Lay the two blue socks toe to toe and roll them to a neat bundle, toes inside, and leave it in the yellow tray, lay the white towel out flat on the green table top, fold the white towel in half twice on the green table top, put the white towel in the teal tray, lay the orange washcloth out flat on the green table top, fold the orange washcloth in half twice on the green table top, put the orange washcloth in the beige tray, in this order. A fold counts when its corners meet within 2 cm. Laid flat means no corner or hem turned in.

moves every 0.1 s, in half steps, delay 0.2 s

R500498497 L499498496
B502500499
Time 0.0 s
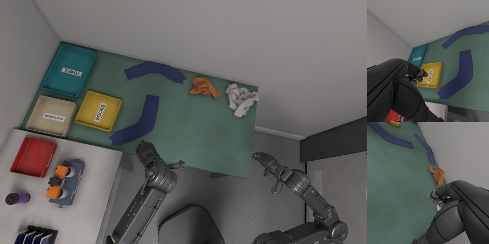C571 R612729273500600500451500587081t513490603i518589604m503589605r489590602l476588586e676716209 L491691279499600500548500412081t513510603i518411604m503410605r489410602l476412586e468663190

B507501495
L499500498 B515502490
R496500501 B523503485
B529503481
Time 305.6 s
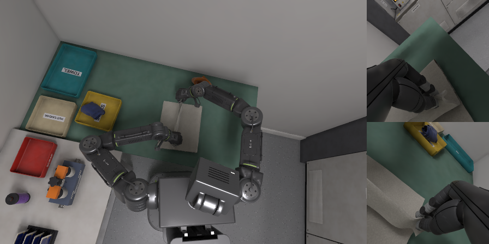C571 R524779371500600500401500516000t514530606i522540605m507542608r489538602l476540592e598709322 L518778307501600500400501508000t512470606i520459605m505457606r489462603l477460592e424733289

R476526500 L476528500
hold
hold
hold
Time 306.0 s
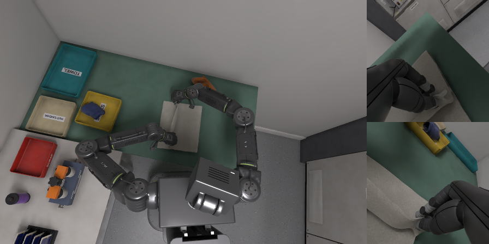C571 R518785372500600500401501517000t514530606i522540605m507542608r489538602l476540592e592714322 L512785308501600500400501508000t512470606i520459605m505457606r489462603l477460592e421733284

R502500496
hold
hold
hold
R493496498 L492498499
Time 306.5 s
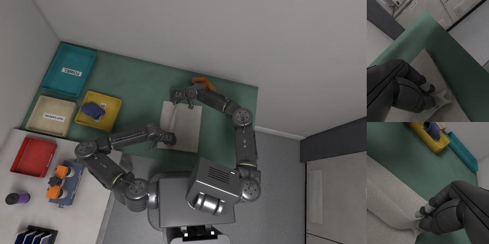C571 R518786372500600500401500517000t514530606i522540605m507542608r489538602l476540592e591715322 L511785308501600500400501508000t512470606i520459605m505457606r489462603l477460592e420733284

R486496496 L483498499
R478496495 L476498500
R475496492e476496502 L476498500
L483498499e489488494
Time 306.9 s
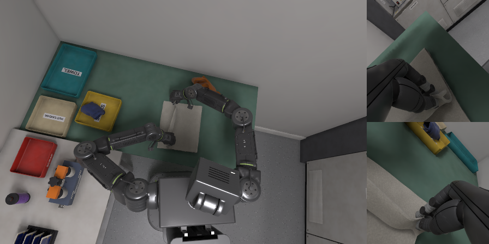C571 R516786372500600500401500517000t514530606i522540605m507542608r489538602l476540592e591715322 L510785308501600500400501508000t512470606i520459605m505457606r489462603l477460592e420733283

hold
R497498497
R500498497
hold
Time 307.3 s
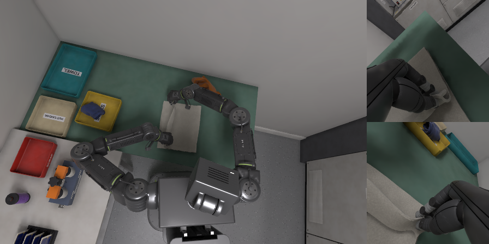C571 R513785371500600500401500517000t514530606i522540605m507542608r489538602l476540592e588714323 L507785308501600500400501508000t512470606i520459605m505457606r489462603l477460592e418731281

hold
R500494497t501525490i494493497m497492495r500502500l500501500 L500496497t503476490i497511495m499506496r500498500l500498500
R502490496t500511495i496501499m497502497r500507500l498508501 L500490497t502490496i498500499m499496499r500494500l498493501
R502482499t500494498i498513500m499514498r498519501l499519501 L500482497t501507499i498487501m499488500r499482500l498479501
R502476499t501488499i499514500m500517499r499522501l500520500 L502476499t500513499i496481500m500488499r500479501l500479500
R502468499t501485500i499518500m500515499r500515500 L502468499t501516499i497481499m500486499r500486500
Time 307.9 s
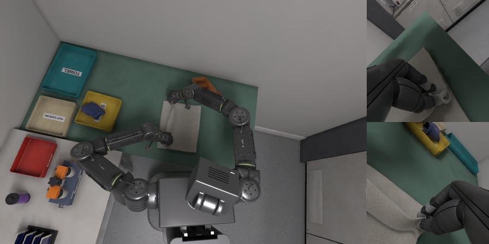C571 R513785371500600500401500517000t512530606i519543606m504543607r489540602l476542592e588714323 L507785308501600500400501508000t512469605i522459605m503455606r489460603l476458592e417731281

R503460497t500491500i498511500r502507499l502506499 L502462499t500510500i498490499m500492500r501493499l502495499
R502452496t500497500i499505500m499502500 L502454499t500503500i499497500l501499499
R502444496 L502446499
R500436497i500499500m500499500l500501500e503462500 L503436497r500499500e498488504
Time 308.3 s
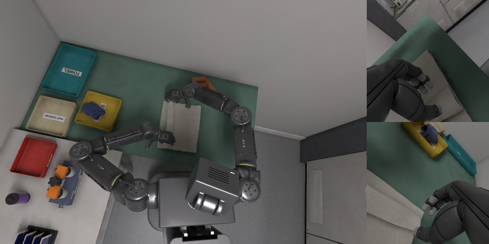C571 R513781371500600500401500517030t513518604i518561605m504561605r489560602l476562592e589711323 L507780308501600500400501508030t512482604i518439605m503440605r489441603l476438592e417729281

R500434497 L505434496e498474510
R500448497 L503450497m500501500
R500470497
hold
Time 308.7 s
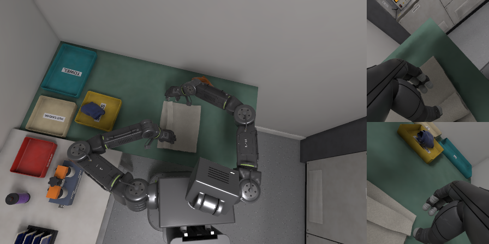C571 R513771371500600500401500517030t513518604i517561605m503560605r490561602l477563592e590705323 L507771308501600500400501508031t512482604i517439605m503439605r490439602l477438592e416726282

hold
hold
R506516500503502513500t500503500i500497500m500497500r500497500l500497500 L513514497502502514500t500497500i500503500m500503500r500503500l500503500
R511534504506504529500i500498500m500499500r500496500l500496500 L523532496504502529500i500501500m500501500r500504500
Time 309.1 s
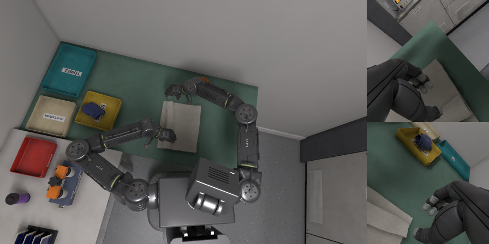C571 R513768371500600500401500517030t513518604i517561605m504560605r490561602l477563592e591703323 L507768308501600500400501508030t512482604i517439605m503440605r490439602l477438592e416724283

R515548505508506540500t501510498i500495499m500498499 L530544498504504541500t501491498i500505499m500503499l500503500
R518552506509508545500t500501500i500499500m500499500 L531548500505502546500t500499500i500501500m500501500
R517552504511510546500t500507498i500495499m500497499 L530548498505502546500t500494498i500504499m500503499e576502580
R513552502511510546500t499498501i500500501m500499501 L523546496506502547500t500502501i500500501m500501500e581486578
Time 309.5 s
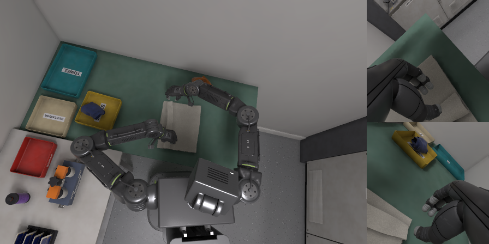C571 R513772372489599503402489518024t513522604i517558605m504559605r490558602l477560592e596709322 L509772308489599501401489509024t513478604i517441605m503442605r490443602l477441592e421725289

R510550499511510546500t500503500i500498500m500499500 L519546494506502547500t500497500i500502500m500501500e584476576
R513550500509510545500t500497501i500502500 L515546495505504546500t501490498i500505499m500503500e583470569
R513550500507508533500 L509546498505502533500t500502501i501500500m500500501e566472552
R509548498 L503544497503502519500i500498500m500499500e541476533
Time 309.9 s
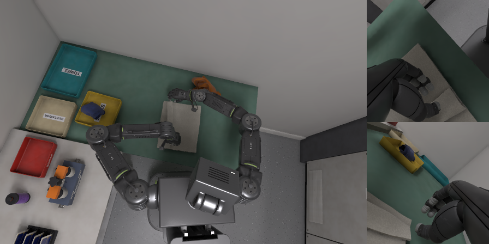C571 R514780373465593509409464521019t513524604i517556605m504557605r490557602l477559592e604726318 L512780308464593503407464510020t513476604i517444605m503444605r490443602l477441592e433725301

R503544497 L497540497i500497501e523478520
R497538497t500499500 L495536497e513480512
R496526495 L496526498t500501500
hold
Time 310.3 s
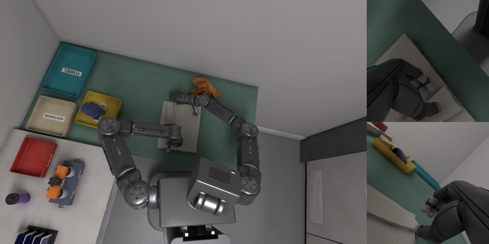C571 R515788373453587513416451522021t513523604i517557605m504556605r490557602l477559592e605740312 L513787308451587505414451510021t513477605i518444605m503444605r490443602l477441592e442721308

hold
hold
hold
hold
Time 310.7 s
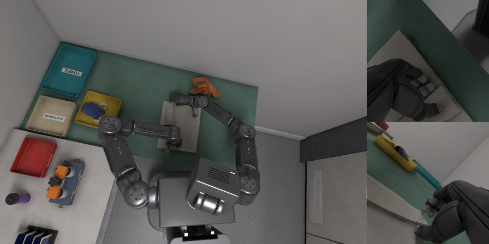C571 R515791373452587513416450522022t513522604i517557605m504556605r490557602l477559592e604742311 L512790308451587506414451510022t513478605i518444605m503443605r490443602l477441592e443719309

hold
R500500500 L500502497
R500504500 L500506497
R497504500 L499506498
R494502500 L496504498
R489500499 L493500498
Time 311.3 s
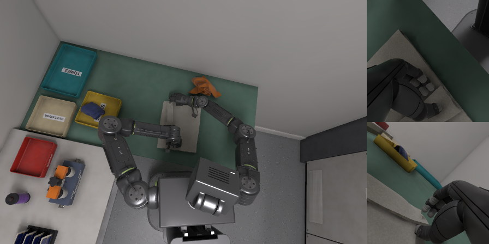C571 R515791373452587513416450522022t513522604i517557605m504556605r490557602l477559592e603743311 L512791308451587506414451510022t513478605i518444605m503443605r490443602l477441592e443720309

R483500499 L489500499
R479500500 L484500500
R476500500 L482500500
R482500500 Lm500500501
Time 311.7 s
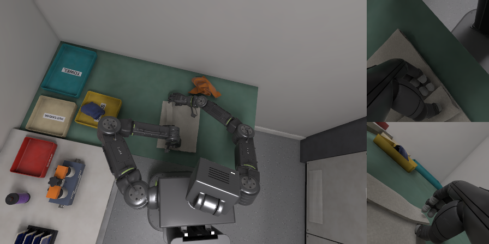C571 R513792373452587513416450522022t513522604i517557605m504556605r490557602l477559592e602743312 L511791308451587506414451510022t513478605i518444605m503443605r490443602l477441592e442720308

L492500499
Li500499500
hold
hold
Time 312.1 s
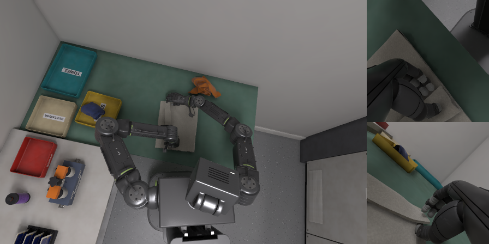C571 R510792373452587513416450522022t513522604i517557605m504556605r490557602l477559592e599743312 L509791308451587506413451510022t513478605i518444605m503443606r490443602l477441592e440719307

Rt499499501
hold
R499500498 L497500497
Lm500500499
hold
L499500498
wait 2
R496486498499500496500t500494499i500504500m500504500r500504500l500504500 L499488498500500494500t500506500i500494500m501494500r500494500l500495500
R496478498497500487500t500493499 L496478498500500487500t500508500i500490499m501490500r500492500l500492500
R493476498495498475500t500493499e489430533 L493476498498500476500i500489499m500490500
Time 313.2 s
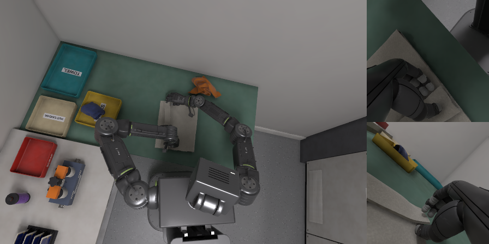C571 R510792374452587513416450523022t512522605i517557605m504556605r490557602l477559592e599743312 L509791308451587506414451510022t513478605i518443605m503443605r490443602l477441592e440719307

R490480498493496467500t500496500 L490482498497500466500i500495500m500496500
R486486499490494458500t500501500 L485488497495500460500i500500501
R484490500491492455500 L482492497496500456500m500502501
R483492502489492454500 L480494499495500454500i500502500
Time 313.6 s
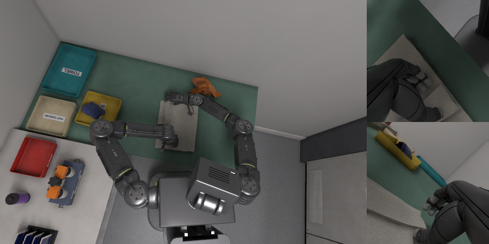C571 R509789373461592510411460523032t512516604i517561605m504560605r490561602l477563592e598735316 L508788308461592505409460511039t513485605i518433605m504434605r490435602l477434592e434718303

R486492502491494455500 L482498497496500456500
R491498502493496467500 L487502500498498467500
R497504500 L493510501
R502516499 L498520501
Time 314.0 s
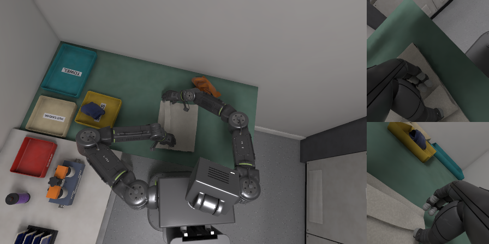C571 R507789373484599503403484520031t512517604i517561605m504560605r490561602l477563592e588723321 L506787307484599502402484512038t513486605i518435605m504435606r490435602l477433592e422720292

R503524497e482510497 L503526497
R502522496 L503522497
R500512497502500499500
hold
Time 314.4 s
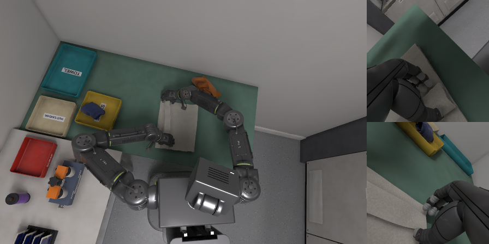C571 R507791374492600501402492520031t512518604i517561605m504560605r490561602l477563592e583722322 L505790308492600501401492511038t513486605i518435605m504435606r490435602l477433592e420722289

hold
hold
Lm500500499
hold
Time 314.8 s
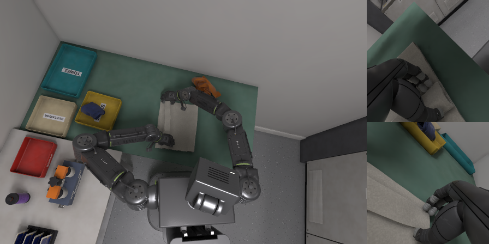C571 R507793374493600502402493520031t512518604i517561605m504560605r490561602l477563592e582722322 L505792308492600501401492511038t513486605i518435605m504436606r490435602l477433592e420722289

L504498499
R503498497
L504498499
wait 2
Rt500502500i500498500m500498500r500497500l500497500 Lt500497500i500502500m500502500r500503500l500504500
Rt500504500i500496500m500496500r500495500l500495500 Lt500495500i500505500m500504500r500505500l500506500
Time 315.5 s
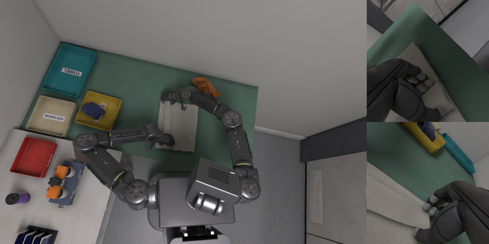C571 R507793374493600502402493520030t512518604i517561605m504560605r490561602l477563592e582722322 L506792308492600501401492511038t513486605i518435605m504436605r490435602l477433592e420722289

Lt500495500r500505500
Rt500504500i500496500m500496500r500495500l500495500 Lt500495500i500504500m500504500r500505500l500506500
Rt500503500i500496500m500496500r500495500l500495500 Lt500495500i500504500m500504500r500505500l500505500
Rt500503500i500496500m500496500r500495500l500495500 Lt500495500i500504500m500504500r500505500l500505500
Rt500503500i500496500m500496500r500495500l500495500 Lt500495499i500505500m500504500r500505500l500505500
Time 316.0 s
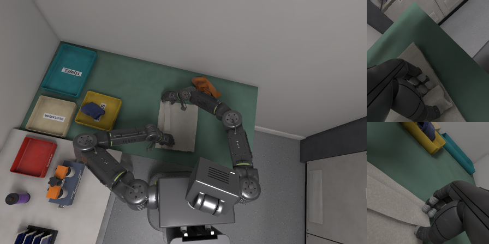C571 R507793374493600502402493520023t513521604i517557605m504556605r490556602l477558592e582722322 L506792308492600501401492511029t513481605i518440605m504439605r490441602l477440592e420722289

Rt500503500i500496500m500496500r500495500l500495500 Lt500494499i500505500m500504500r500505500l500505500
Rt500504500i500496500m500496500r500495500l500495500 Li500505500m500505500r500505500l500505500
Rt500504500i500495500m500496500r500495500l500494500 Li500506500m500505500r500505500l500505500
Rt500504500i500495500m500496500r500495500l500494500 Lt500496500i500506500m500505500r500505500l500505500
